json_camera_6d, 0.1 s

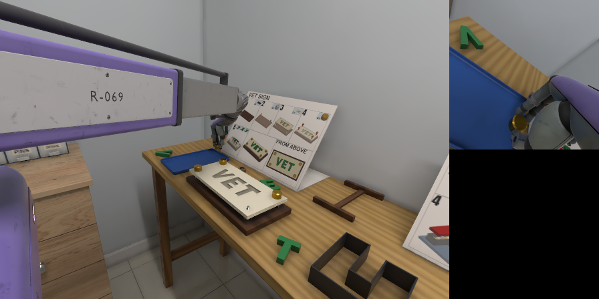R -28 -21 967, -2 93 36, -48 -32 82, 18, tips 14 29 122, 23 63 123, 6 61 122, -8 28 65, -17 31 56. Base. Camera 391, 2 -93 -36
{"arm": {"position": [-0.028, -0.021, 0.967], "rotation": [-0.879, 0.158, -0.450, -0.477, -0.323, 0.818], "gripper": 0.018, "thumb": [0.014, 0.029, 0.122], "index": [0.023, 0.063, 0.123], "middle": [0.006, 0.061, 0.122], "ring": [-0.008, 0.028, 0.065], "little": [-0.017, 0.031, 0.056]}, "base": [0.000, 0.000, 0.000]}

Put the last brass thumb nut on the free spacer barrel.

{"arm": {"position": [-0.026, -0.026, 0.965], "rotation": [-0.879, 0.157, -0.450, -0.477, -0.323, 0.818], "gripper": 0.003, "thumb": [0.016, 0.042, 0.117], "index": [0.022, 0.055, 0.121], "middle": [0.006, 0.055, 0.120], "ring": [-0.008, 0.028, 0.063], "little": [-0.017, 0.031, 0.057]}, "base": [0.000, 0.000, 0.000]}
